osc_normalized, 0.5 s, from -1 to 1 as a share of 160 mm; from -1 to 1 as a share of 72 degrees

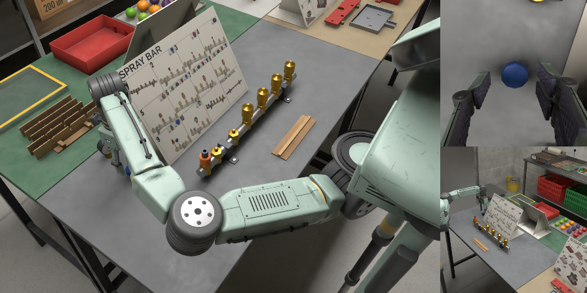R 756 170 59, -1 0 -100, 13 -99 0, 57. Base. Camera 191 548 830, 38 -55 -75, -82 -58 0

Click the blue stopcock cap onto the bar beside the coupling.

[0.007, -0.003, -0.007, 0.002, -0.003, -0.002, 0.05, 0.000, 0.000, 0.000]
